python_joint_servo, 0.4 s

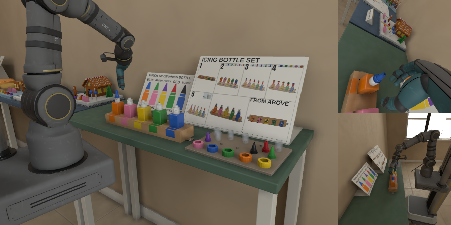R joints -10 2 13 114 37 42 -65, 404 232 161, 0 0 -100, 43 90 0, 33, tips 13 16 104, 20 62 105, 5 63 105. Torso joints 509. Base. Camera -97 -661 329, 62 74 -28, 76 -65 -4
arm.servo_j([-0.169, 0.027, 0.229, 1.986, 0.647, 0.727, -1.136])
arm.gripper.move(0.033)
arm.move_thumb(0.013, 0.016, 0.104)
arm.move_index(0.020, 0.062, 0.105)
arm.move_middle(0.005, 0.063, 0.105)
torso.move(0.509)
base.move(0.000, 0.000, 0.000)

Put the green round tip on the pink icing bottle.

arm.servo_j([-0.016, -0.159, 0.153, 2.197, 0.476, 0.532, -0.696])
arm.gripper.move(0.034)
